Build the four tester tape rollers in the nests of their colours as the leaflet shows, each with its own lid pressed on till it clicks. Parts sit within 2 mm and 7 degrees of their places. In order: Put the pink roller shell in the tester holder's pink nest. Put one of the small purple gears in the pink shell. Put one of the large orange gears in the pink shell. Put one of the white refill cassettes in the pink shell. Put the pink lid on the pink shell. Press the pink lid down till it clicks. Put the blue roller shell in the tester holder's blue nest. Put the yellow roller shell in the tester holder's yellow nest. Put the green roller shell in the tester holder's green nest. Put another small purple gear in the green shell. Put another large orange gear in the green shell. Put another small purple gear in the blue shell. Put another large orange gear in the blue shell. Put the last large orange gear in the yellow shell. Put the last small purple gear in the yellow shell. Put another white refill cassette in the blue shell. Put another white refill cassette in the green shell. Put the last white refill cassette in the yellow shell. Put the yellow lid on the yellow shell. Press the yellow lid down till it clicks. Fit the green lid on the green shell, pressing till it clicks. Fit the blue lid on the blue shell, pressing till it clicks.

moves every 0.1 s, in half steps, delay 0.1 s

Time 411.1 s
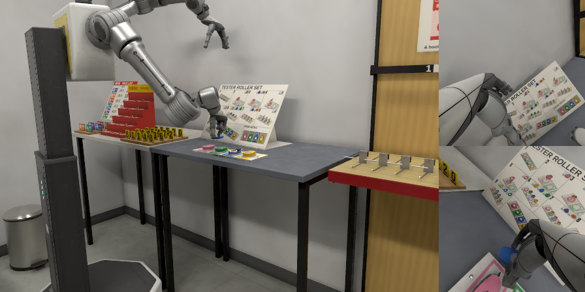C511 R492574671495600502546500589022t515523622i517573624m507549568r489547560e462530562 L495464704500600500419500441104t509510633i525388635m507387635r489387631e398405732

R504498495500508500500t501514497
R513498488500520500500t501514496
R522500482500530500500t501514496
R525500480499534498500t501514496
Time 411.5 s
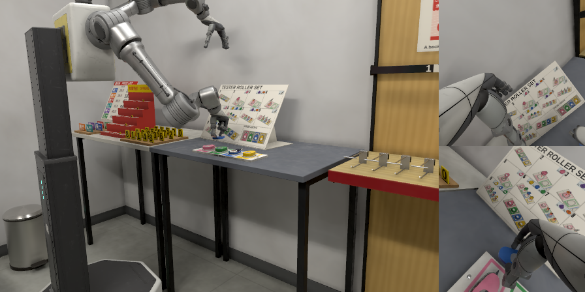C511 R494574670495600503553500584021t515523622i517573624m507549568r489547560e461531562 L495464704500600500419500441104t509510633i525388635m507387635r489387631e398405732

R525500480499536498500t501514496
R525500480499534498500t501514496
R525498480500534497500t501514496
R525498480499534498500t501514497
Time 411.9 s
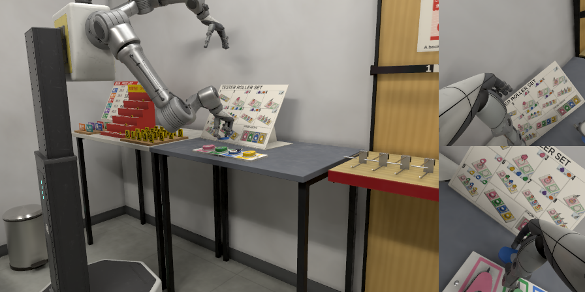C511 R500574666496600504572501569022t515523622i517573624m507549568r489547560e456535563 L495464704500600500419500441104t509510633i525388635m507387635r489387631e398405732

R525498480499536498500
R523498481499536498500
R521500478499536498500t501514496
R517500473499538498500t501514496
